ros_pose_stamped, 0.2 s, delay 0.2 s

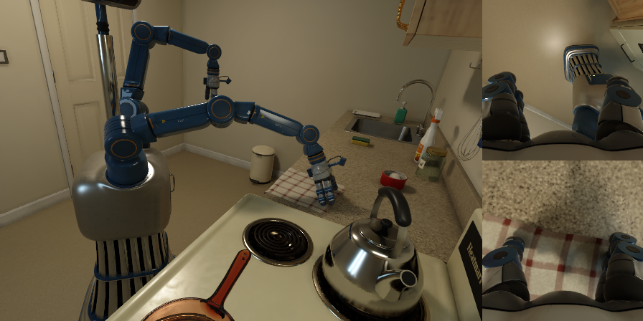R 721 -380 19, 37 -41 -83, -69 -72 4, 112, tips 0 -63 118, 15 70 117, -15 72 117. L 399 241 213, 0 0 -100, 0 -100 0, 115, tips 0 72 116, 15 -71 117, -15 -71 117. Camera 157 -1069 471, 28 87 -40, 96 -27 8
right_pose: {position: {x: 0.7211, y: -0.3797, z: 0.0187}, orientation: {x: 0.891, y: -0.352, z: 0.259, w: 0.126}}
right_gripper: {position: 0.1123}
right_thumb: {thumb_x: 0.0000, thumb_y: -0.0634, thumb_z: 0.1184}
right_index: {index_x: 0.0152, index_y: 0.0705, index_z: 0.1174}
right_middle: {middle_x: -0.0147, middle_y: 0.0724, middle_z: 0.1168}
left_pose: {position: {x: 0.3991, y: 0.2406, z: 0.2129}, orientation: {x: 1.000, y: 0.000, z: 0.000, w: 0.000}}
left_gripper: {position: 0.1146}
left_thumb: {thumb_x: 0.0000, thumb_y: 0.0720, thumb_z: 0.1156}
left_index: {index_x: 0.0152, index_y: -0.0707, index_z: 0.1173}
left_middle: {middle_x: -0.0152, middle_y: -0.0707, middle_z: 0.1173}

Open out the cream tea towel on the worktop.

right_pose: {position: {x: 0.7262, y: -0.3857, z: 0.0157}, orientation: {x: 0.885, y: -0.348, z: 0.275, w: 0.139}}
right_gripper: {position: 0.1078}
right_thumb: {thumb_x: 0.0000, thumb_y: -0.0607, thumb_z: 0.1195}
right_index: {index_x: 0.0153, index_y: 0.0704, index_z: 0.1174}
right_middle: {middle_x: -0.0157, middle_y: 0.0694, middle_z: 0.1178}
left_pose: {position: {x: 0.3997, y: 0.2404, z: 0.2127}, orientation: {x: 1.000, y: 0.000, z: 0.000, w: 0.000}}
